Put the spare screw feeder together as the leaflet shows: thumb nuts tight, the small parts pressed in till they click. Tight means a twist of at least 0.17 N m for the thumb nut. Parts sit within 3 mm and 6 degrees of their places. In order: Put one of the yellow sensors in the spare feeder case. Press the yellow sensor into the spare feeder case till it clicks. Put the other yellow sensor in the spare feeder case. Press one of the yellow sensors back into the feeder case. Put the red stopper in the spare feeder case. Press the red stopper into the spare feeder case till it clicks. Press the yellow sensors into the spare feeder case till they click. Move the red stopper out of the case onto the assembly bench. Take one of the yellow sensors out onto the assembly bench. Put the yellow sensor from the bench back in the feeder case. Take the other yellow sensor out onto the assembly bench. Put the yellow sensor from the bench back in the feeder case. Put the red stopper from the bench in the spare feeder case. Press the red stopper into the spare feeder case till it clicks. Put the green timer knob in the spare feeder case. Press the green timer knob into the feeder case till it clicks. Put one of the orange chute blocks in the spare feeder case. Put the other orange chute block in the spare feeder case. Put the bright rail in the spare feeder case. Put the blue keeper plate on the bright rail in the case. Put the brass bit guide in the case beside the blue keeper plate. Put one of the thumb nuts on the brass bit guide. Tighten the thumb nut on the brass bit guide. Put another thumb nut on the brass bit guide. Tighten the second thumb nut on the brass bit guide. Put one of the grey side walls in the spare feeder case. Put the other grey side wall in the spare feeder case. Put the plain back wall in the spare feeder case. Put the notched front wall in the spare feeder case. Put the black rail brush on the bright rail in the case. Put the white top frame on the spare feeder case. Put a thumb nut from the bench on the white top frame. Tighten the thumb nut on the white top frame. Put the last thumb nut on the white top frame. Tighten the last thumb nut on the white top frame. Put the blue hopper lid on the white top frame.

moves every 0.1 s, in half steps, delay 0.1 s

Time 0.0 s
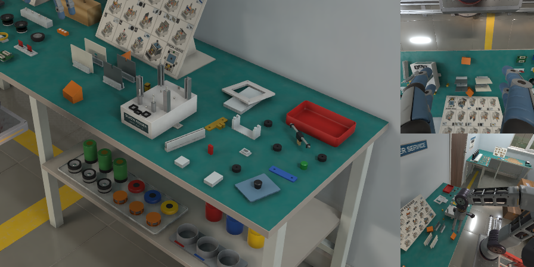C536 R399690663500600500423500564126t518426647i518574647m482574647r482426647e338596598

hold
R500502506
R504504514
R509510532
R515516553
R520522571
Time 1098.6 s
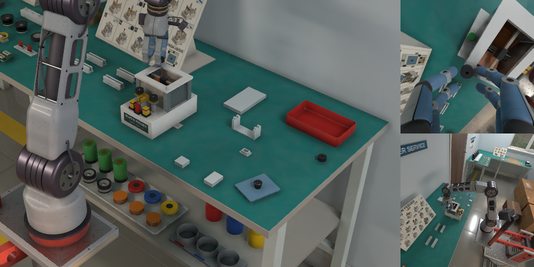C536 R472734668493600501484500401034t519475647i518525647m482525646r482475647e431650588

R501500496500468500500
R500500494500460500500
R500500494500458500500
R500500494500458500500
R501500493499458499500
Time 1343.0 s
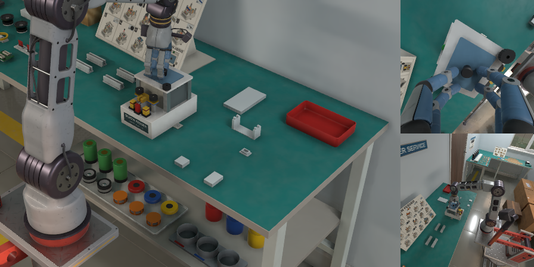C536 R475734650493600502481501402027t518480645i518522646m482518645r482482645e426647575

R500498500
R500492500m500507502
R500482500t500497500i500503501
R499470499t500499500i500501501
R501460499t500499499i500502500m500502500r500498500
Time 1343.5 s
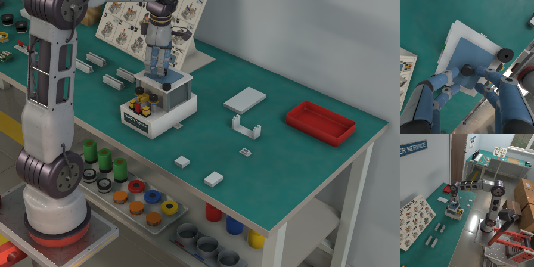C536 R475730650493600502481501402030t518477647i518523647m482522647r482478646e425646574

R503456500t500499500i500501500
R510460498t500497500i500503500m500504500r500496500
R516468491499502499500t500494500i500506500m500506500r500494500
R522476487t500497500i500504500m500503500r500497500
R522480487500504497500t500495500i500505500m500505500r500495500
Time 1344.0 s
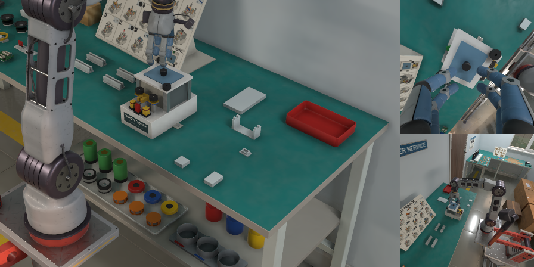C536 R478721648494600502480500402040t518472646i518528647m482528647r482472646e425646573

R523480489500504497500t500498500i500502500m500502500r500498500
R523480489498504496500t500495500i500505500m500505500r500495500
R525480487t500498500i500503500m500503500r500497500
R525480487499504499500t500495500i500506500m500505500r500494500
R525480487500504497500t500498500i500503500m500503500r500497500
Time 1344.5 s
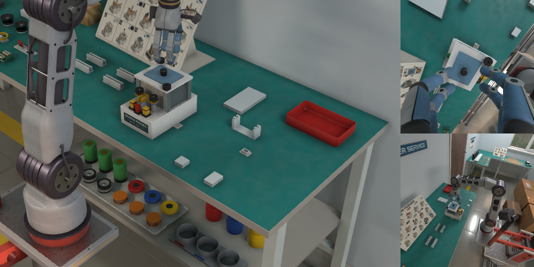C536 R484716645496600501478500403049t518467646i518533647m482533647r482467646e426646572

R525482487500504497500t500495500i500505500m500505500r500495500
R525482487498504496500t500498500i500502500m500503500r500498500
R528480487t500495500i500505500m500505500r500495500
R525480487499502499500t500498500i500503500m500502500r500497500
R523480486499504499500t500495500i500505500m500505500r500495500
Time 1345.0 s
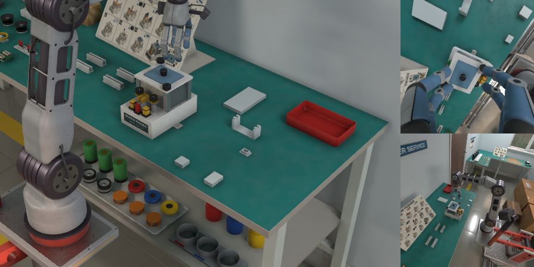C536 R490711642498600501475500403061t518462646i518538647m482538647r482462646e427646572

R522482487t500498500i500502500m500502500r500498500
R521482489500502497500t500495500i500505500m500505500r500495500
R515484492500502497500t500498500i500502500m500503500r500498500
R508490494t500495500i500505500m500505500r500495500
R505496497t500493500i500507500m500507500r500493500
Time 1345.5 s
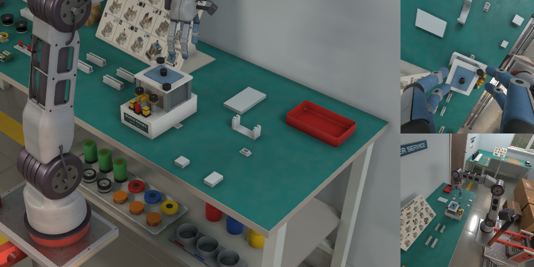C536 R494708639500600500472500404070t518457646i518543647m482543647r482457646e428646572

Rt500490500i500510500m500510500r500490500
Rt500489500i500512500m500511500r500488500
Rt500489500i500512500m500512500r500488500
Rt500489500i500512500m500512500r500488500
Rt500488500i500511500m500512500r500489500
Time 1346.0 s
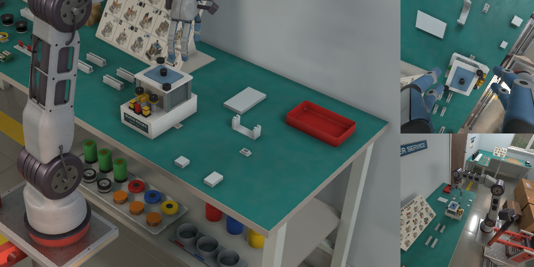C536 R495707639500600500472500404103t518440647i518560647m482559647r482441647e428646572

Rt500490500i500508500r500491500
Rt500495500r500495500
Rt500499500m500502500
Rt500501500i500501500
hold
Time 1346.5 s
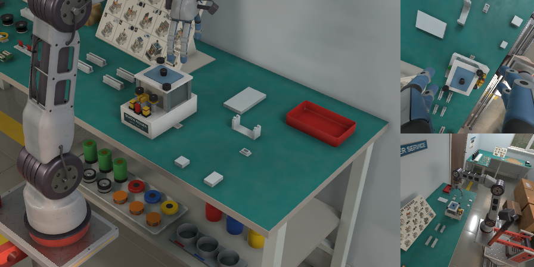C536 R495707639500600500472500404121t518431647i518568647m482568647r482432647e428646572

hold
hold
hold
hold
hold
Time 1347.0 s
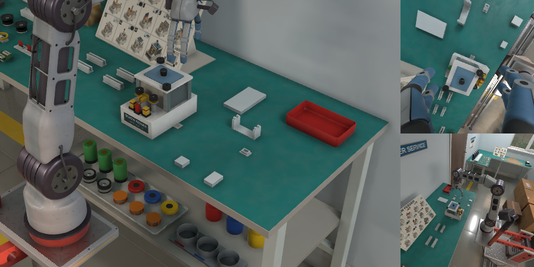C536 R495707639500600500472500404121t518432647i518568647m482568647r482432647e428646572

hold
hold
hold
hold
hold
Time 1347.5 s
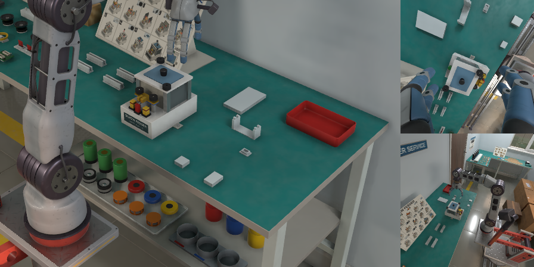C536 R495707639500600500472500404121t518432647i518568647m482568647r482432647e428646572

done
